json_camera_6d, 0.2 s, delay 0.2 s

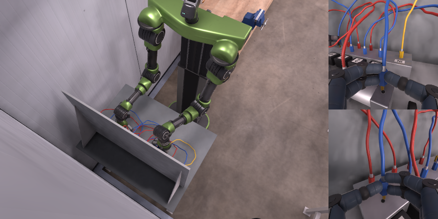R -262 179 1847, 37 75 54, 75 9 -65, 3, tips 0 -9 127, 12 10 130, -12 12 132. L -40 252 1656, -34 31 89, 75 66 6, 3, tips 0 10 127, 12 -10 131, -12 -11 132. Base. Camera 2692, -3 -42 -91
{"right": {"position": [-0.262, 0.179, 1.847], "rotation": [0.543, -0.649, 0.533, 0.753, 0.094, -0.652], "gripper": 0.003, "thumb": [0.000, -0.009, 0.127], "index": [0.012, 0.010, 0.130], "middle": [-0.012, 0.012, 0.132]}, "left": {"position": [-0.040, 0.252, 1.656], "rotation": [0.563, -0.687, 0.459, 0.753, 0.656, 0.058], "gripper": 0.003, "thumb": [0.000, 0.010, 0.127], "index": [0.012, -0.010, 0.131], "middle": [-0.012, -0.011, 0.132]}, "base": [0.000, 0.000, 0.000]}

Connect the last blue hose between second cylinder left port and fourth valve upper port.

{"right": {"position": [-0.268, 0.187, 1.844], "rotation": [0.535, -0.711, 0.456, 0.731, 0.119, -0.672], "gripper": 0.000, "thumb": [0.000, 0.009, 0.113], "index": [0.012, -0.006, 0.120], "middle": [-0.012, -0.007, 0.119]}, "left": {"position": [-0.048, 0.263, 1.652], "rotation": [0.543, -0.710, 0.450, 0.770, 0.634, 0.070], "gripper": 0.000, "thumb": [0.000, -0.003, 0.119], "index": [0.012, 0.002, 0.123], "middle": [-0.012, 0.004, 0.123]}, "base": [0.000, 0.000, 0.000]}
